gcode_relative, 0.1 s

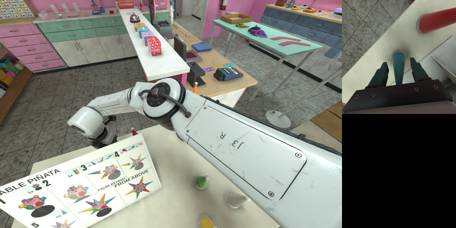R 826 373 847, 0 0 -100, -51 -86 0, 60. Base. Head -20 52. Camera 513 169 1399, 58 -21 -79, -34 -94 0

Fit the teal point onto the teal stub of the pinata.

G91 G1 X0.0 Y0.0 Z0.0 A0.0 B0.0 C0.0 S19.5
